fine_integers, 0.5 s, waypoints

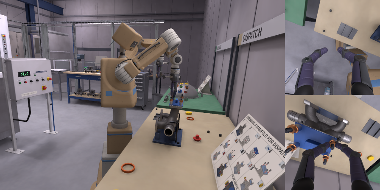R 357 -143 278, 0 0 -100, 6 100 0, 12, tips 0 -14 146, 0 14 146. L 375 320 353, 0 0 -100, 0 -100 0, 26, tips 0 22 146, 0 -21 147. Base. Camera -31 -1230 523, 16 96 -22, 99 -15 4
35697,-14313,27834,-917,-31364,33,1173,0,-1446,14581,0,1387,14612,37521,31998,35279,-31391,-33,26,2615,0,2178,14604,0,-2097,14673,0,0,0

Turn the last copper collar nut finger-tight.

35669,-14272,27865,-2556,-31263,42,2262,0,-1960,14614,0,1973,14668,37552,32039,35239,-31384,-35,29,2641,0,2158,14610,0,-2067,14666,1,6,1
